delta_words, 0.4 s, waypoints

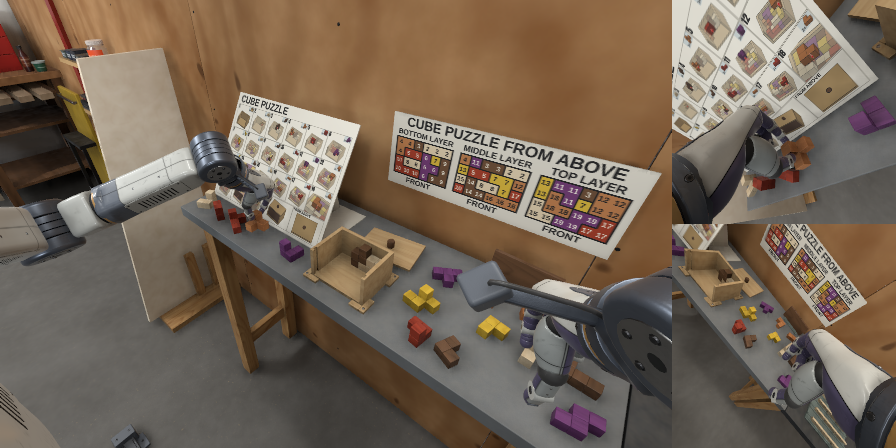R 203 324 198, 0 100 0, 35 0 94, 33, tips 14 14 125, 15 79 125, 6 44 74, -10 40 65, -21 40 59. L -191 449 669, -21 97 15, -57 1 -82, 7, tips 15 -30 124, 16 -60 126, 6 -43 70, -10 -40 62, -21 -40 56. Camera 516, 0 59 81, 100 0 0

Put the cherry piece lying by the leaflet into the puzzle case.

R right 0 close 1t500500500i500500500m500500500r500500500l500500500 L right 80 up 40 near 50 tipaway 0 close 7t501494498i501506498m500500496r500500497l500500498
